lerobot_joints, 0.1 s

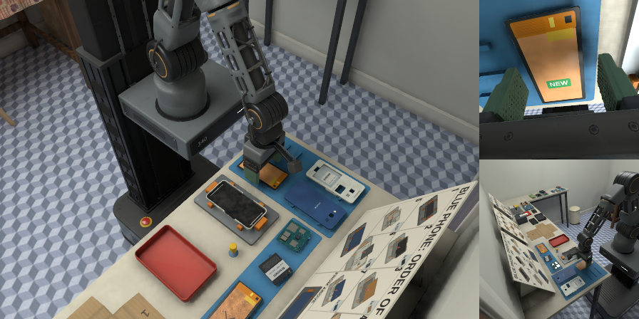R joints 7 14 131 0 35 -9, 389 -44 32, 0 0 -100, 3 -100 0, 78. Torso joints 467. Camera 769 -560 851, -42 47 -78, 76 66 -1
{"j1.pos": 7.5, "j2.pos": 13.7, "j3.pos": 131.2, "j4.pos": -0.2, "j5.pos": 35.1, "j6.pos": -9.3, "grip.pos": 83, "t1.pos": 467.3}

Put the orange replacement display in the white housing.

{"j1.pos": 6.7, "j2.pos": 14.4, "j3.pos": 131.7, "j4.pos": 0.2, "j5.pos": 33.9, "j6.pos": -8.8, "grip.pos": 83, "t1.pos": 467.4}
